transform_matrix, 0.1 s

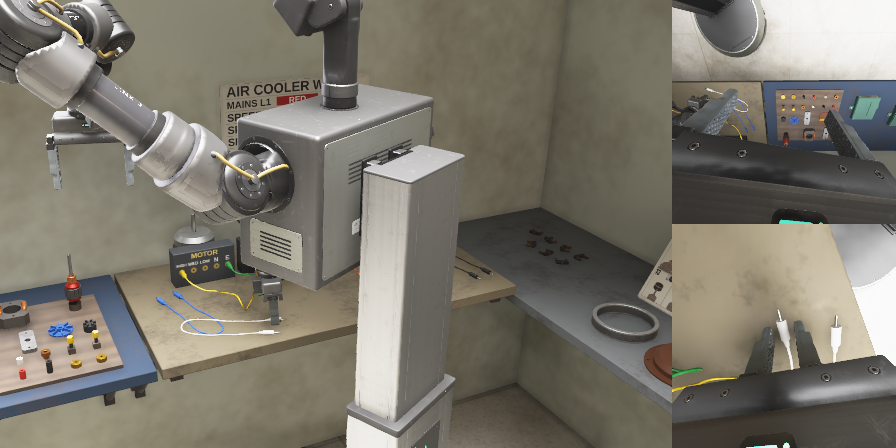R 364 -176 16, -5 -5 -100, -70 71 0, 26. L 359 302 506, 0 0 -100, 64 77 0, 110. Base. Camera -736 1063 969, 55 -74 -39, -80 -60 2
right matrix: -0.713 -0.699 -0.054 0.364 -0.697 0.715 -0.049 -0.176 0.073 0.003 -0.997 0.016; gripper: 0.026
left matrix: -0.766 0.643 0.001 0.359 0.643 0.766 0.001 0.302 0.000 0.002 -1.000 0.506; gripper: 0.110
base: 0.000 0.000 0.000

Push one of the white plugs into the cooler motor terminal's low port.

right matrix: -0.714 -0.698 -0.054 0.365 -0.696 0.716 -0.049 -0.176 0.072 0.003 -0.997 0.012; gripper: 0.008
left matrix: -0.766 0.643 0.001 0.359 0.643 0.766 0.001 0.302 0.000 0.002 -1.000 0.505
